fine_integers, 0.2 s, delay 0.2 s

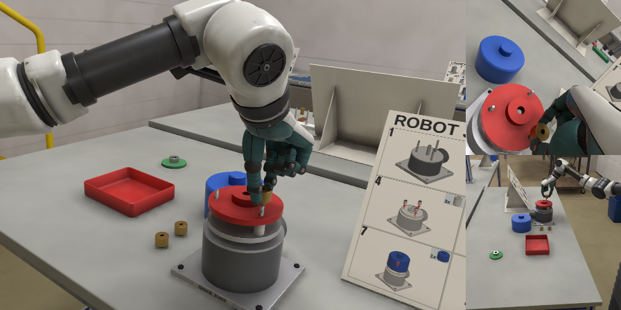R 498 -661 168, -1 -1 -100, 100 9 -1, 9, tips 16 31 124, 16 64 125, 7 45 62, -11 43 56, -22 42 51. Base. Camera 79 -900 387, 77 54 -33, 60 -80 8
49821,-66141,16768,-21145,-23186,161,911,1557,3059,12394,1568,6444,12527,668,4496,6230,-1062,4340,5576,-2176,4163,5103,0,0,0

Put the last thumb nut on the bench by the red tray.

49809,-66243,18031,-21144,-23176,174,0,1638,3651,12243,1624,5882,12379,668,4496,6441,-1062,4240,5676,-2176,4163,5203,-6,-4,-7
